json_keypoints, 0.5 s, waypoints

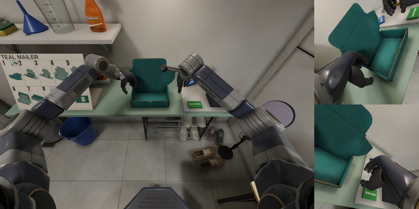R 626 -123 109, 0 0 -100, 99 -14 0, 32, tips 15 23 125, 21 70 125, 4 70 125, -13 70 122, -27 72 109. L 634 151 96, 1 -2 -100, -81 58 -2, 46, tips 15 -16 125, 21 -77 125, 4 -77 125, -12 -78 122, -27 -79 109. Base. Head 0 49. Camera 113 0 560, 66 0 -75, 0 -100 0
{"right": {"points": [626.7, -123.4, 229.2, 600.9, -119.5, 109.3, 652.0, -126.8, 109.2], "thumb": [14.9, 23.3, 124.8], "index": [20.7, 69.9, 125.4], "middle": [4.1, 70.0, 125.5], "ring": [-12.5, 70.3, 121.7], "little": [-27.4, 72.1, 108.8]}, "left": {"points": [632.7, 153.5, 216.3, 607.0, 170.6, 95.7, 660.4, 132.2, 96.9], "thumb": [14.8, -16.5, 124.5], "index": [21.3, -77.4, 125.0], "middle": [3.9, -77.0, 125.1], "ring": [-12.0, -77.6, 121.7], "little": [-27.0, -79.1, 108.9]}, "base": [0.0, 0.0, 0.000], "head": [-0.001, 0.851]}

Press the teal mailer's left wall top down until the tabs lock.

{"right": {"points": [626.2, -123.2, 228.7, 601.5, -119.5, 108.7, 651.3, -126.5, 108.7], "thumb": [15.1, 23.2, 124.8], "index": [20.7, 70.0, 125.4], "middle": [4.1, 69.3, 125.7], "ring": [-12.5, 69.5, 121.7], "little": [-27.4, 72.3, 108.8]}, "left": {"points": [630.9, 152.1, 215.0, 599.7, 159.2, 94.7, 663.4, 143.5, 95.2], "thumb": [14.3, -16.8, 124.5], "index": [21.3, -77.9, 125.0], "middle": [4.5, -77.0, 125.1], "ring": [-12.0, -77.7, 121.7], "little": [-27.0, -79.2, 108.9]}, "base": [0.2, 0.0, 0.000], "head": [0.009, 0.851]}
